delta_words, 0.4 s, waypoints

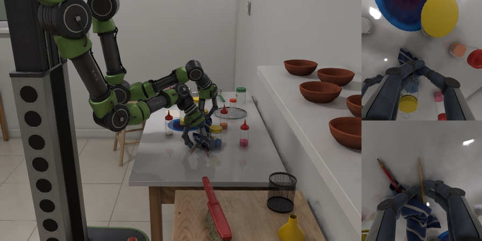R 52 705 1487, 0 100 1, -96 0 29, 14, tips 0 -16 146, 12 15 147, -12 15 147. L 119 633 1640, 0 100 0, 91 0 41, 0, tips 0 3 143, 12 -3 145, -12 -6 146. Base. Camera 728, 0 37 93, 100 1 0

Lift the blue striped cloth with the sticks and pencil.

R open 1t500500500i500500500m500500500 L right 0t500493497i500506497m500509496 B500500500
